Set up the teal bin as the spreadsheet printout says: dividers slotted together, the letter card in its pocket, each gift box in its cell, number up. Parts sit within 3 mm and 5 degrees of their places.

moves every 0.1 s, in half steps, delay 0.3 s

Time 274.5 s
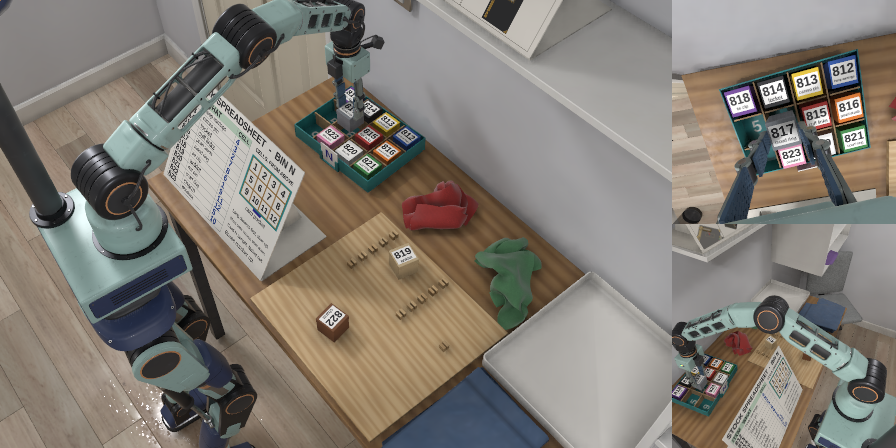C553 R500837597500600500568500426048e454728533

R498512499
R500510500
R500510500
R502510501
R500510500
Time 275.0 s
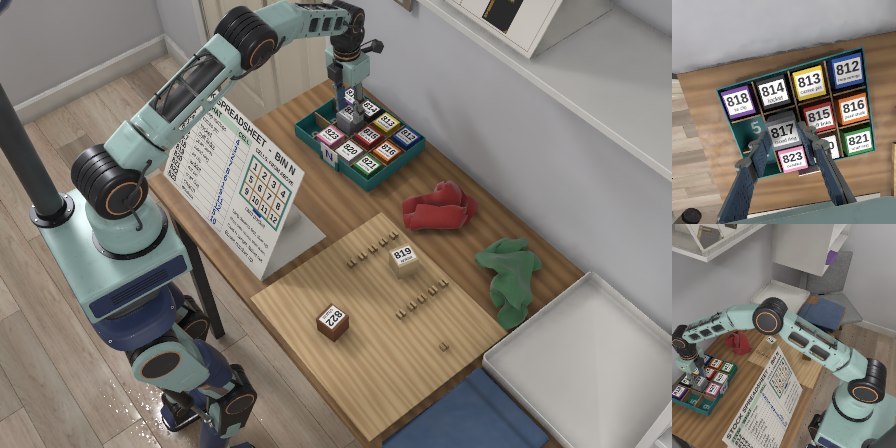C553 R500840597500600500568500426048e455730534

R500510500
R500510500
R500510500
R500510500
R501512498
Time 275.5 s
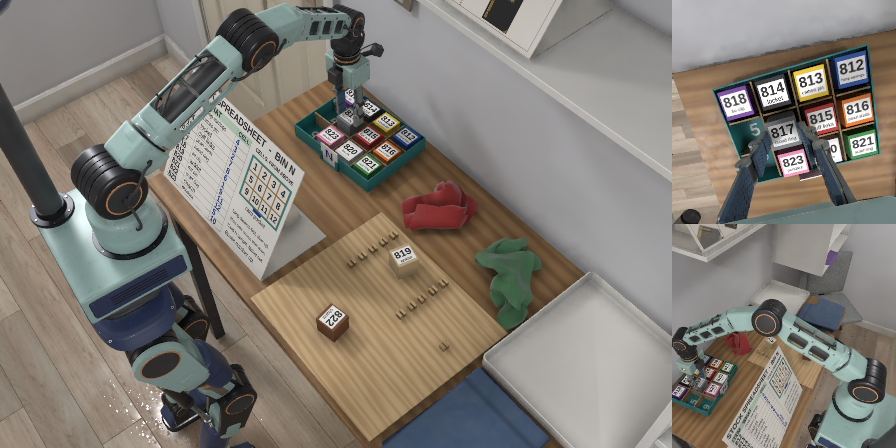C553 R500843597501600500568500426048e455732534

R501512498
R500510500
R500510500
R500510500
R500510500
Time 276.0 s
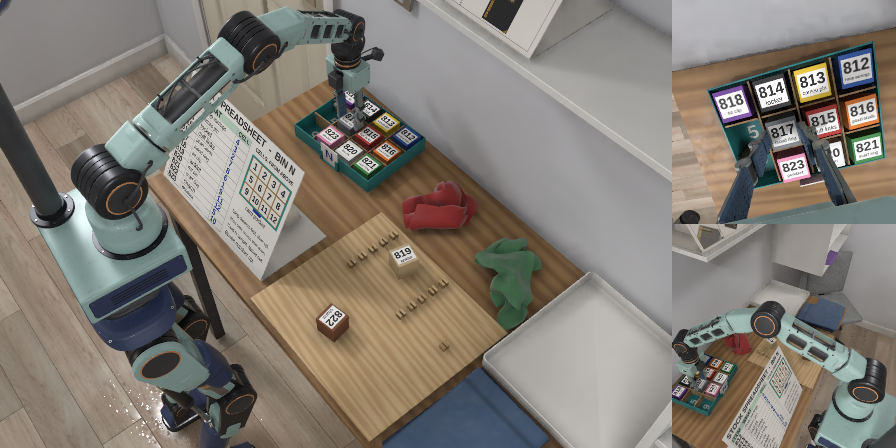C553 R500846597500600500568500426048e456733535

R500510500
R500508500
R500500500
hold
hold
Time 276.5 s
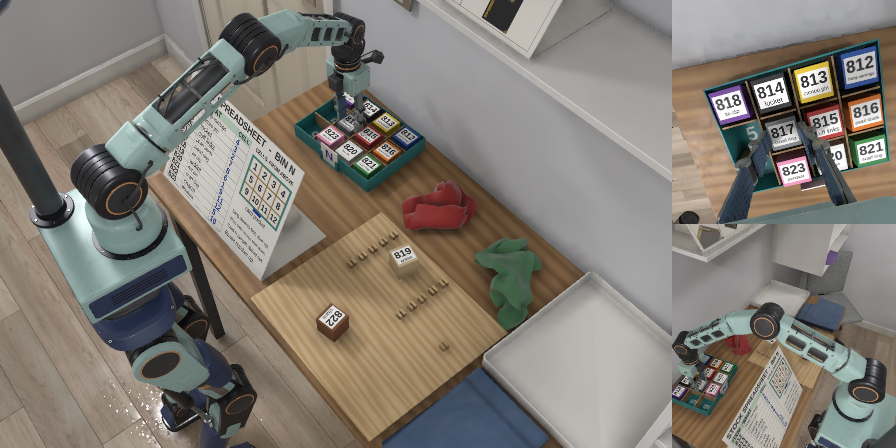C553 R501848597500600500568500426048e456735535

hold
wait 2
R500500500499500502514
R500500500499500502505
hold
hold
